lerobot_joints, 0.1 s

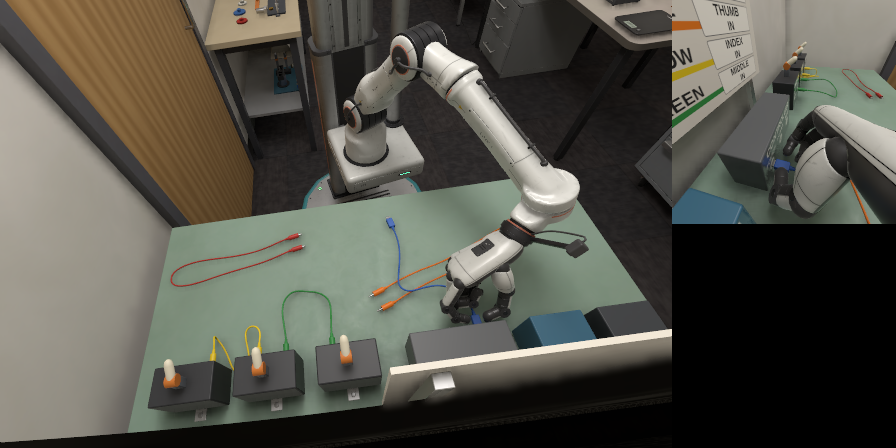R joints -15 32 79 -75 82 126, 787 0 41, 55 -11 -83, -21 -98 -1, 11, tips 24 43 155, 25 90 157, 9 62 104, -14 57 92, -31 57 82. Torso joints 287. Base. Camera 927 -283 748, -56 8 -82, 27 96 -9
{"j1.pos": -15.3, "j2.pos": 31.6, "j3.pos": 79.4, "j4.pos": -75.3, "j5.pos": 81.9, "j6.pos": 125.9, "grip.pos": 8, "thumb_x.pos": 24.4, "thumb_y.pos": 43.5, "thumb_z.pos": 154.9, "index_x.pos": 24.9, "index_y.pos": 90.0, "index_z.pos": 156.8, "middle_x.pos": 9.2, "middle_y.pos": 62.0, "middle_z.pos": 104.1, "ring_x.pos": -13.8, "ring_y.pos": 56.8, "ring_z.pos": 92.3, "little_x.pos": -31.0, "little_y.pos": 56.5, "little_z.pos": 81.7, "t1.pos": 287.1, "forward.pos": 0.0, "left.pos": 0.0, "turn_left.pos": 0.0}

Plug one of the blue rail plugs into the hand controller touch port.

{"j1.pos": -16.0, "j2.pos": 29.1, "j3.pos": 83.1, "j4.pos": -75.5, "j5.pos": 81.6, "j6.pos": 127.6, "grip.pos": 8, "thumb_x.pos": 24.5, "thumb_y.pos": 43.5, "thumb_z.pos": 154.2, "index_x.pos": 24.9, "index_y.pos": 89.9, "index_z.pos": 156.7, "middle_x.pos": 9.2, "middle_y.pos": 62.1, "middle_z.pos": 104.6, "ring_x.pos": -13.9, "ring_y.pos": 57.3, "ring_z.pos": 93.4, "little_x.pos": -30.0, "little_y.pos": 56.3, "little_z.pos": 83.3, "t1.pos": 287.1, "forward.pos": 0.0, "left.pos": 0.0, "turn_left.pos": 0.0}
